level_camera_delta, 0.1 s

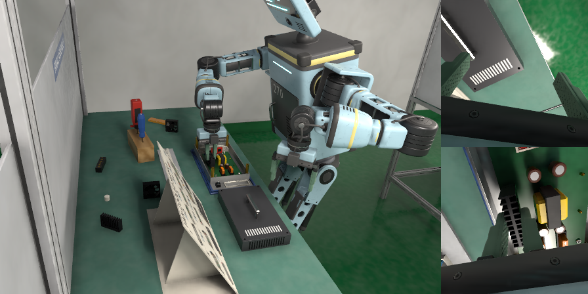R 3 742 1331, 1 100 0, 96 -1 29, 17. L 258 622 981, -1 100 -1, 90 0 -44, 110. Base. Camera 806, 3 46 89, 100 -6 0

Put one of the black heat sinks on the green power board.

R499504500500500500483 L500500500 B500500500
